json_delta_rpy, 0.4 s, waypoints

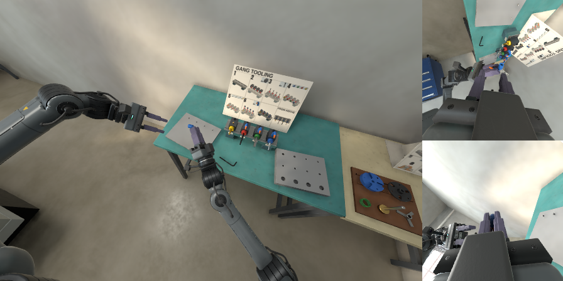R 532 170 1104, 78 57 27, 53 -36 -77, 11. L 496 289 1143, 26 -77 -58, 86 -8 50, 34. Base. Head 15 60. Camera 225 17 1592, 49 13 -86, 26 -97 0

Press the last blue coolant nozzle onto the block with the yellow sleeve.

{"right": {"position": {"x": 32.8, "y": -25.2, "z": -11.9}, "rotation": {"roll": -11.0, "pitch": 4.7, "yaw": -7.1}, "grip": 0.00}, "left": {"position": {"x": -15.7, "y": 19.8, "z": 2.7}, "rotation": {"roll": -0.1, "pitch": 0.1, "yaw": -0.2}}, "base": {"forward": 0.0, "left": -0.1, "turn_left": 0.0}}
